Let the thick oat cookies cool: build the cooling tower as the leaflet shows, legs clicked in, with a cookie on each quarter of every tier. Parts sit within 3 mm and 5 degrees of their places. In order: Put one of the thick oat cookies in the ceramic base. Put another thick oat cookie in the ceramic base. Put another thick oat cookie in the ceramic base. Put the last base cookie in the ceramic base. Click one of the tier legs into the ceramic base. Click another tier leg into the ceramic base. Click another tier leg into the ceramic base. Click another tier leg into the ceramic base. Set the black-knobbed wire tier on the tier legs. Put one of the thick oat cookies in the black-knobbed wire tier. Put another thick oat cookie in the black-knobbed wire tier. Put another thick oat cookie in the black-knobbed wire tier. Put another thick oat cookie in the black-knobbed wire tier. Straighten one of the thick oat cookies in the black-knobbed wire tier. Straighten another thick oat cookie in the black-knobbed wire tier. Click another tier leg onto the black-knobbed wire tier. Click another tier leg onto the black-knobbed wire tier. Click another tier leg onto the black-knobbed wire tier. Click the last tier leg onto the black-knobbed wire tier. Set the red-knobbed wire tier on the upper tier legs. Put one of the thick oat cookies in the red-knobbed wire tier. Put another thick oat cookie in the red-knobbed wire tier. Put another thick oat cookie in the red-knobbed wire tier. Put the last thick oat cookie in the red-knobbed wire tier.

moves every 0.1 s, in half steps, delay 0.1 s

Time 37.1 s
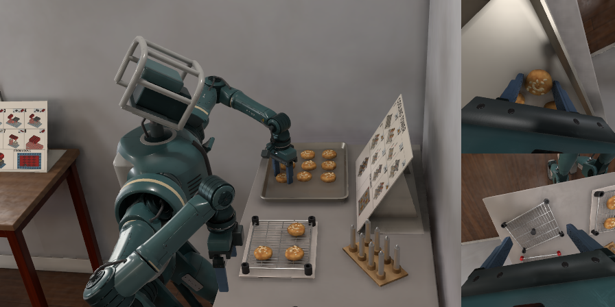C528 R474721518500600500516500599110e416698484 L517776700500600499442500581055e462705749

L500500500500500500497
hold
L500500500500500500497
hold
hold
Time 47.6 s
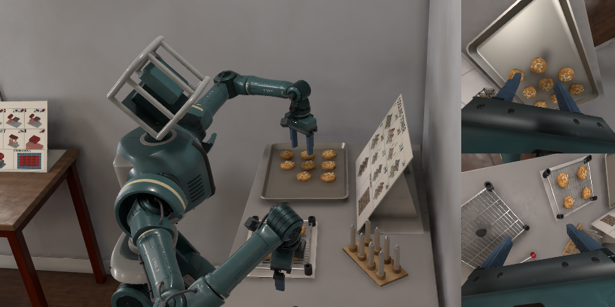C528 R513734538497588547532457584110e452721489 L535748698500600499442500581067e476700744

R587530597507502513500e604502551
R583530602499500513500e604492560
R577526604493500512500e601480569
R570524602487502507500e591470573
R563524597481502505500e582464576
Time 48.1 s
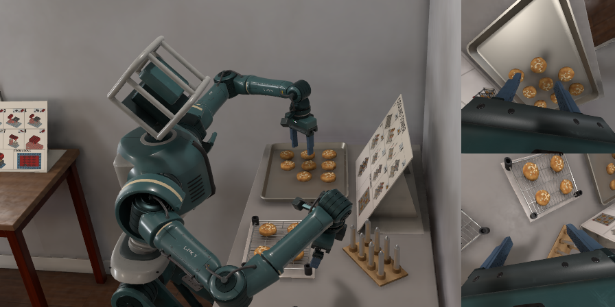C528 R535742565486588545538463585110e480718506 L535747698500600499442500581067e476699744

R557524591476502502500e575458580
R552518579475504498500e562452579
R547514568474504494500e549450576
R543510555473504491500e540452572
R541508545472504489500e530456569
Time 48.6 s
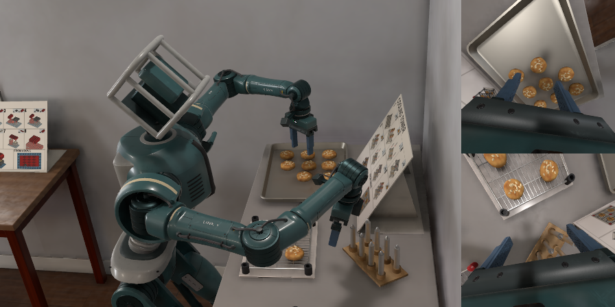C528 R549747586488597522540485590110e497705528 L535747698500600499442500581067e476698744

R536502536476504488500 Le500504500
R530498527478504487500e516464552
R525496518480504489500
R522490513485504489500e507468533
R515498509490504492500
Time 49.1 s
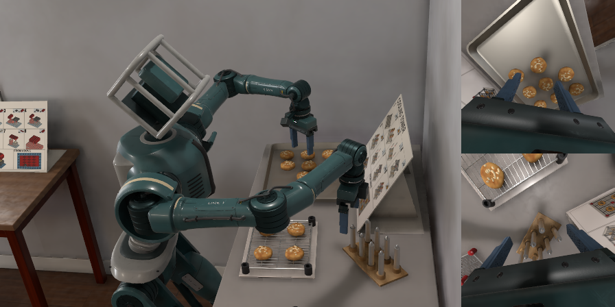C528 R557746593498600502543499590110e501696542 L535748698500600499442500581067e476698744

R510498506
hold
hold
hold
R500506500500500500491
R500514500500500500472
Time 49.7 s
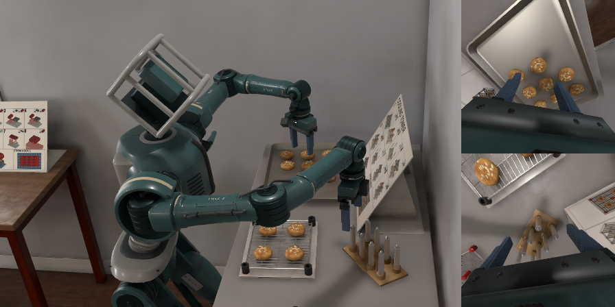C528 R558746594500600500543500590109e502695544 L535748698500600499442500581067e476698744

R502524499
R502530499500500500464
R501534502
R501536502500500500463
R502534499
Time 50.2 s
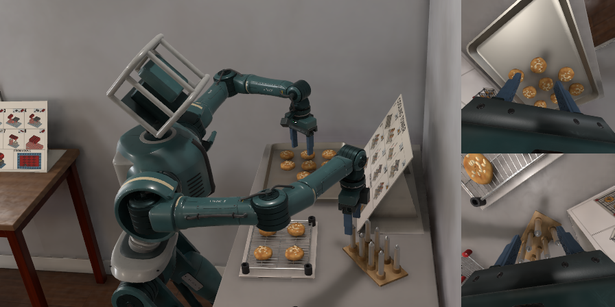C528 R558755594500600500543500590063e502699544 L535748698500600499442500581067e476698744

R501532498500500500465
R502534499
R502532499
R500530500
R500526500
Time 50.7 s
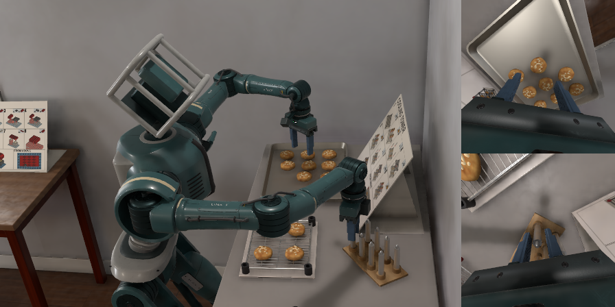C528 R559764594500600500543500590028e502704544 L535748698500600499442500581067e476698744

R500518500
R500510500
hold
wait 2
R500500500500500500496
hold
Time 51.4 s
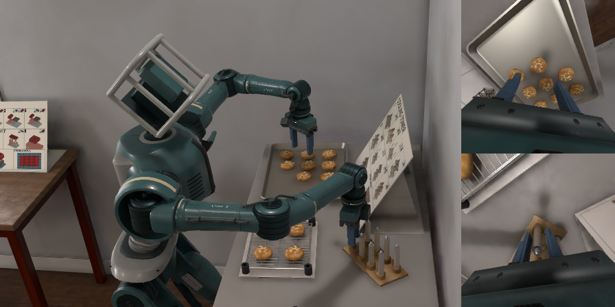C528 R559766594500600500543500590028e502705545 L535748698500600499442500581067e476698744

hold
R498502501
R498502501500500500476
R499500498
hold
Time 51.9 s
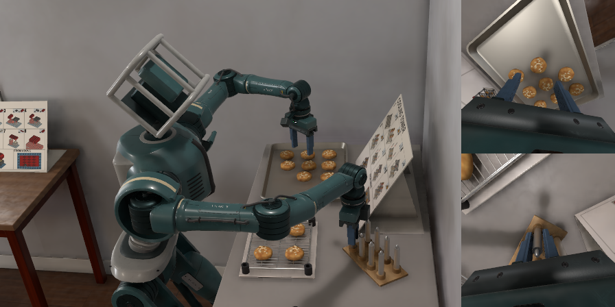C528 R558767594500600500543500590015e502705544 L535748698500600499442500581067e476698744

hold
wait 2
R500494500
R500484500
R500470500
R500458500
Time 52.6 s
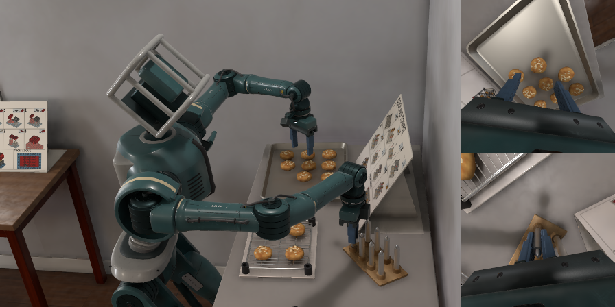C528 R558764593500600500543500590014e502704544 L535748698500600499442500581067e476698744

R498442501
R493434506
R478440526
R462452551
R451472566 L500500500
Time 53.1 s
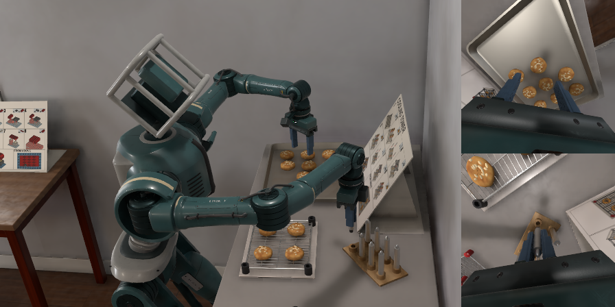C528 R555749597500600500544500590014e502696545 L535748698500600499442500581067e476698744

R448492571
R447502574
R445502574
R446500572
R451504566
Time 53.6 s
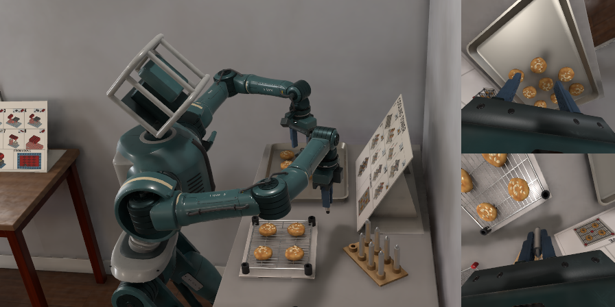C528 R541747617500600500543500590014e503695554 L535748698500600499442500581067e476698744

R462518553
R473532538
R487534520
R496532507
R500524500
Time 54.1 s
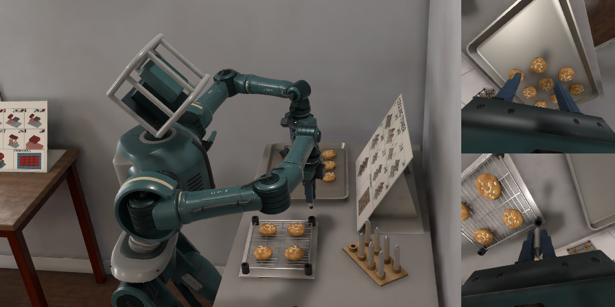C528 R533753628500600500543500590014e504698559 L535748698500600499442500581067e476698744

R500514500
R502506499
hold
hold
hold
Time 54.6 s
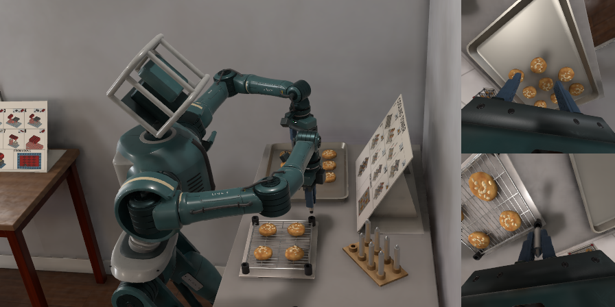C528 R533756628500600500543500590014e504699559 L535748698500600499442500581067e476698744

R500502500
R500506500
R499510498
R499510498
R500510500
R500508500
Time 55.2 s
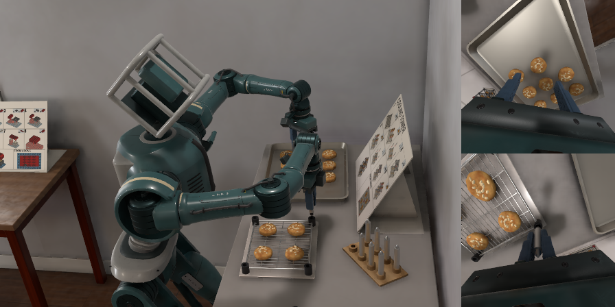C528 R533758628500600500543500590014e504700559 L535748698500600499442500581067e476698744

R500508500
R500508500
R502508499
R502508501
R501508502
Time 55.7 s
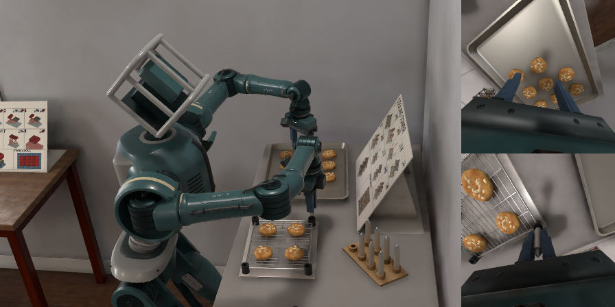C528 R533761628500600500543500590014e504702559 L535748698500600499442500581067e476698744

R500510500
R500510500
R500500500
hold
hold
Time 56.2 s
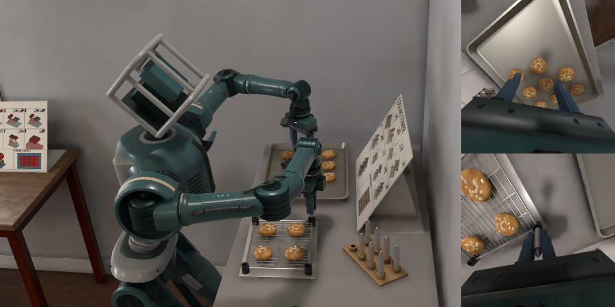C528 R533761628500600500543500590014e504702559 L535748698500600499442500581067e476698744

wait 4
R502502499
R502504499
R500506500
R500508500
R500508500
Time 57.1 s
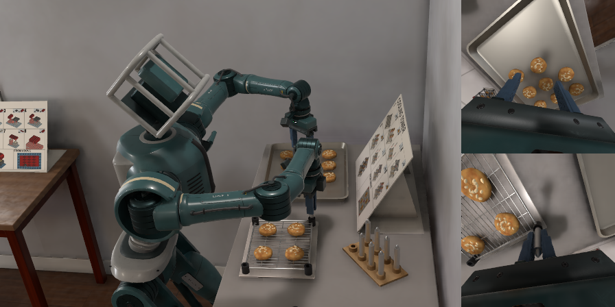C528 R533762628500600500543500590014e504703559 L535748698500600499442500581067e476698744

R500508500
R500508500
R501508502
R502508501
R502512499
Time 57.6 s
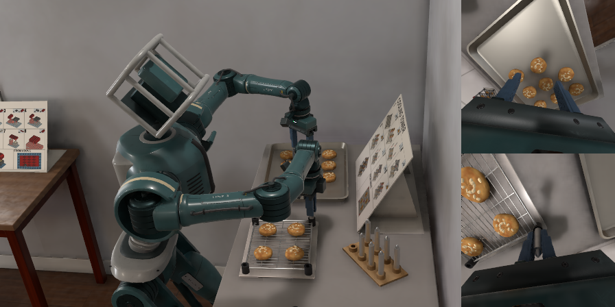C528 R533764628500600500543500590014e504703560 L535747698500600499442500581067e476698744

R502516499
R502518499
R502520499
R502502499
hold
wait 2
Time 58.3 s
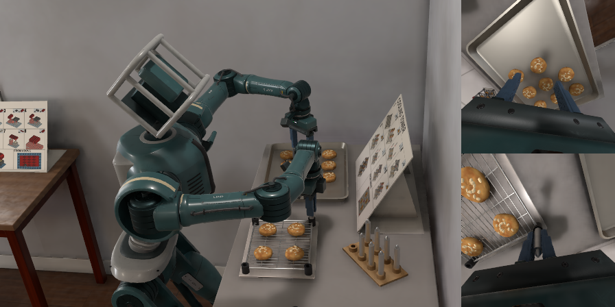C528 R533764628500600500543500590014e504703559 L535748698500600499442500581067e476698744

hold
hold
R500500500
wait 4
R500500500500500500514
hold
hold
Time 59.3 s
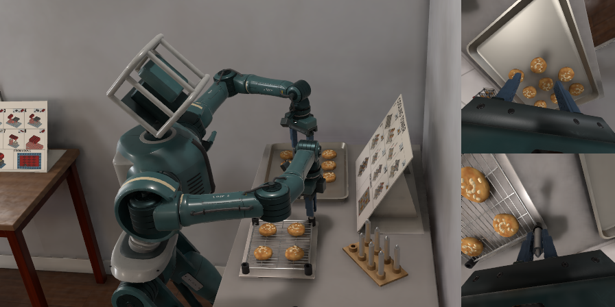C528 R533764628500600500543500590026e504703559 L535748698500600499442500581067e476698744

hold
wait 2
R500494500
R502486499
R501470502
R501454502
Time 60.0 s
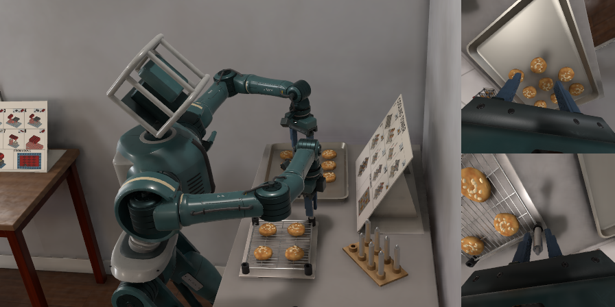C528 R533761628500600500543500590028e504701559 L535748698500600499442500581067e476698744

R503438497
R511434485
R528454457
R544480431
R552492420
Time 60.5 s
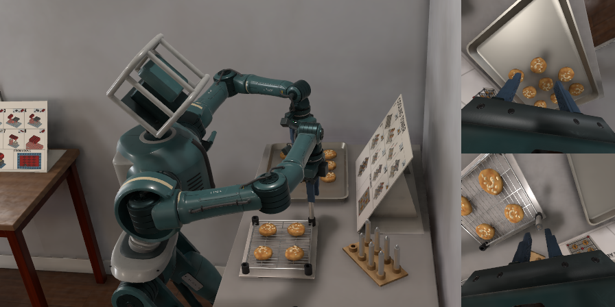C528 R538747622500600500543500590028e503695553 L535748698500600499442500581067e476698744

R554496422
R556498421
R555500419
R555500417
R555502417
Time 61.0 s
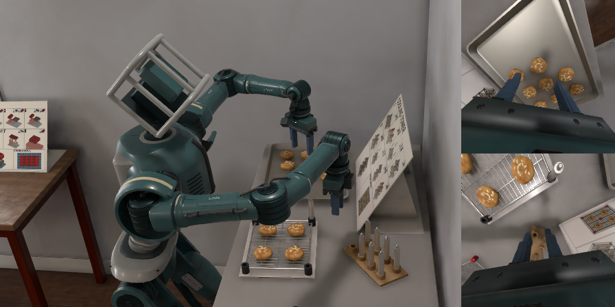C528 R553746599500600501543500590028e502695544 L535748698500600499442500581067e476698744

R549510425
R539522436
R525544460
R511562485
R503560497
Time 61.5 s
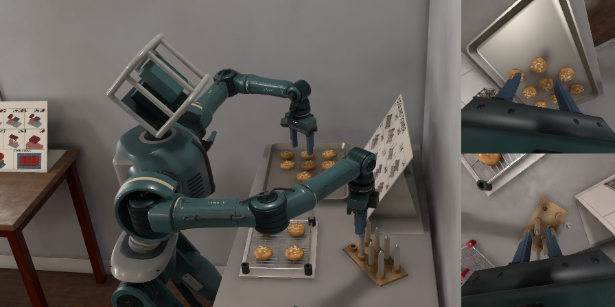C528 R563754583499600501543500590028e501700541 L535748698500600499442500581067e476698744

R501550498499500498500
R499540498
R500532500
R502522501
R501514502
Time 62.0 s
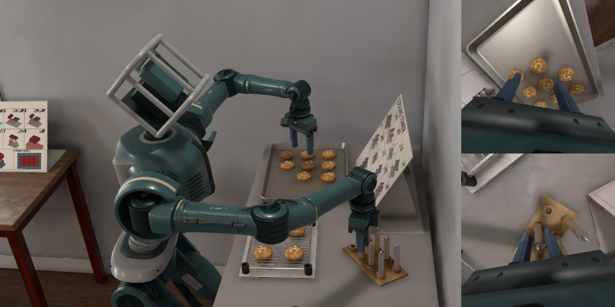C528 R563765583500600500543500590028e501705541 L535748698500600499442500581067e476698744

hold
hold
R500500500
hold
R500500500500500500472
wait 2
